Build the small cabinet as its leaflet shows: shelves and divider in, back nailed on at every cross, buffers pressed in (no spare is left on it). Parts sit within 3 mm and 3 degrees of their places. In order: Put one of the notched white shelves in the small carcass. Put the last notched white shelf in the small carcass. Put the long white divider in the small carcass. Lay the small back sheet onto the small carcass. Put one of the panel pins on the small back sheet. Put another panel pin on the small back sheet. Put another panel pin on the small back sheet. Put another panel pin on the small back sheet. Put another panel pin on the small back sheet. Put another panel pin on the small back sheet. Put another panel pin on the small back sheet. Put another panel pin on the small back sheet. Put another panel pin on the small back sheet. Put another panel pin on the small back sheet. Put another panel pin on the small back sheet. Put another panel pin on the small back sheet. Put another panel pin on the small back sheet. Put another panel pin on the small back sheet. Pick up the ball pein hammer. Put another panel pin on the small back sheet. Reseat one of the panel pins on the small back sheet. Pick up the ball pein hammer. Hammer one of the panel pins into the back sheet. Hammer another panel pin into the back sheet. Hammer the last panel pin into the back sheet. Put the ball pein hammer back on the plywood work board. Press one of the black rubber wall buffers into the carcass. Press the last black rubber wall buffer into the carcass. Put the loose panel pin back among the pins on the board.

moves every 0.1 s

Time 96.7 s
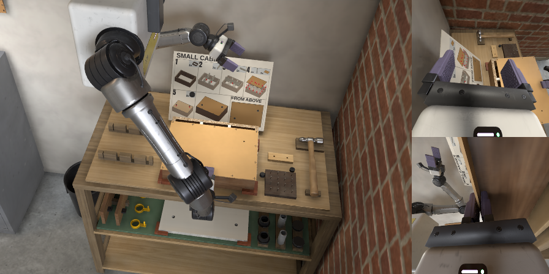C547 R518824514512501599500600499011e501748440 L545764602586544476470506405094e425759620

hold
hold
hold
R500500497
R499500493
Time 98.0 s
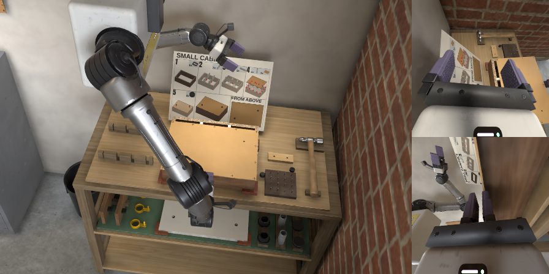C547 R517822506512501599500600499011e500745434 L545764602586544476470506405094e425759620

hold
R500500500
hold
R500500501
R500500502
R501500504
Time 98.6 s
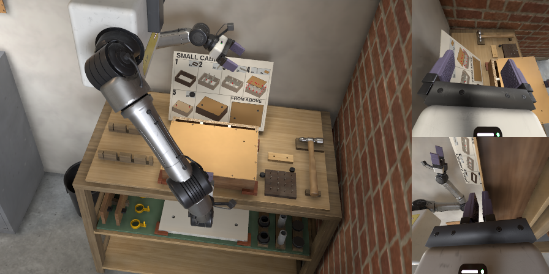C547 R517822506512501599500600499011e500745434 L544764602586544476470505405094e425759620

R501500505
R501500506
R500500506
R500500506
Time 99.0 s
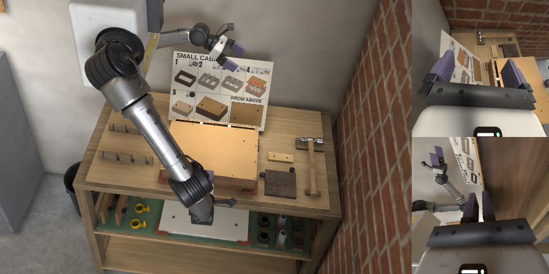C547 R517822508512501599500600499011e501745435 L545764602586544476470505405094e425759620

R500500507
R501500507
R501500506
R501500506
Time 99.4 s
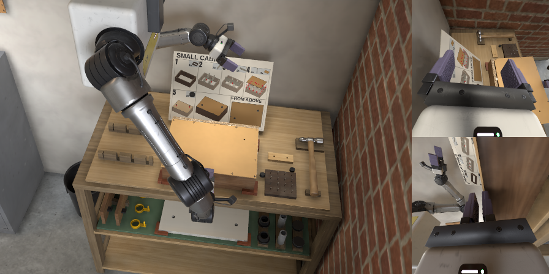C547 R518822510512501599500600499011e501746436 L544764602586544476470505405094e425759620

R500500506
R500500506
R500500506
R501500504
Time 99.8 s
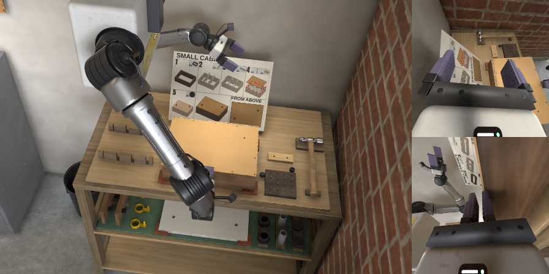C547 R518822512512501599500600499011e501746438 L544764602586544476470505405094e425759620

R501500504
hold
hold
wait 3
R500501501
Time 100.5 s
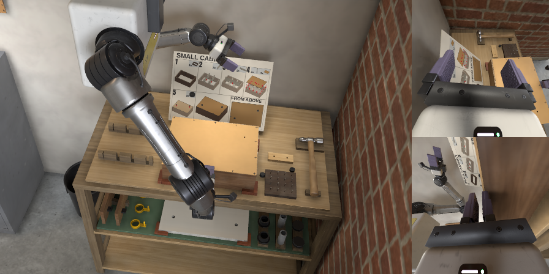C547 R518822513512501599500600499011e501746438 L544764602586544476470505405094e425759620

hold
R500500502
R500500503
R501500503
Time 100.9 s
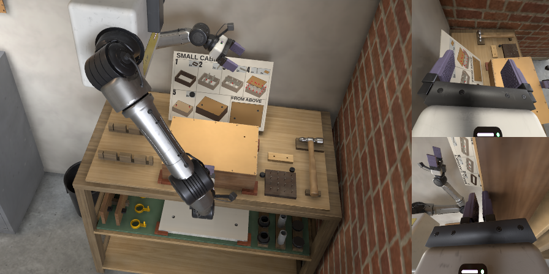C547 R518822514512501599500600499011e501746439 L544764602586544476470505405094e425759620

hold
hold
R500500501
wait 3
R499498490500500500504
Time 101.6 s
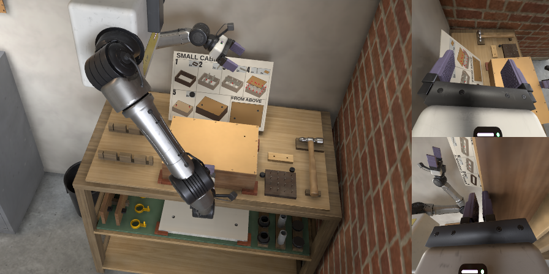C547 R518822514512501599500600499011e502747439 L545764602586544476470505405094e425759620

R498496480
R498493477497503503500
R500490483495506507503
R503489491492509510500
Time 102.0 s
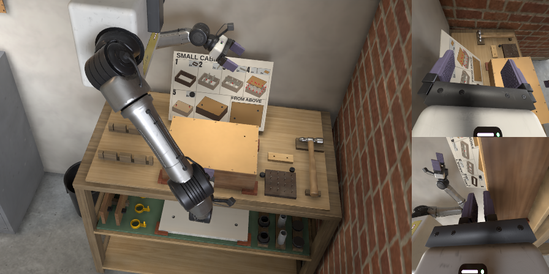C547 R518819507517507598493600495015e501742431 L544764602586544475470505405094e425759620

R504489494491510511500e494484471
R504489496491511511500
R502489495491511511500
R502488496491510511500
